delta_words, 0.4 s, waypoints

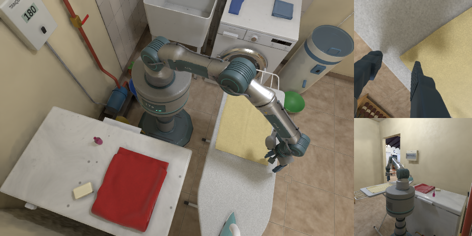R 501 1001 211, 0 100 0, -34 0 94, 60. Camera 1092, 2 92 39, 100 -2 0

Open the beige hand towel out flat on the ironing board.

R right 40 up 20 away 139 cw 14 close 1
